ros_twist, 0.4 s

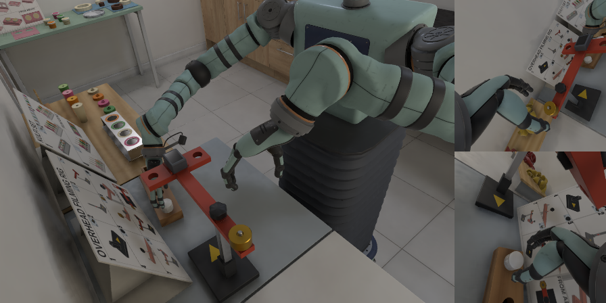R 579 -182 92, 0 0 -100, 71 71 0, 60, tips 12 2 105, 20 75 106, 5 75 106. L 539 171 383, 0 0 -100, -87 48 0, 64, tips 13 -1 104, 20 -78 106, 5 -78 105. Base. Camera 796 450 761, -45 -62 -64, -76 65 -9

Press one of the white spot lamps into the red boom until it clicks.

right_twist: {linear: {x: 0.003, y: 0.004, z: -0.047}, angular: {x: 0.00, y: 0.00, z: 0.00}}
right_gripper: {position: 0.060}
right_thumb: {thumb_x: 0.000, thumb_y: 0.000, thumb_z: 0.000}
right_index: {index_x: 0.000, index_y: 0.000, index_z: 0.000}
right_middle: {middle_x: 0.000, middle_y: 0.000, middle_z: 0.000}
left_twist: {linear: {x: 0.000, y: 0.000, z: 0.000}, angular: {x: 0.00, y: 0.00, z: 0.00}}
left_gripper: {position: 0.064}
left_thumb: {thumb_x: 0.000, thumb_y: 0.000, thumb_z: 0.000}
left_index: {index_x: 0.000, index_y: 0.000, index_z: 0.000}
left_middle: {middle_x: 0.000, middle_y: 0.000, middle_z: 0.000}
cmd_vel: {linear: {x: 0.000, y: 0.000}, angular: {z: 0.000}}
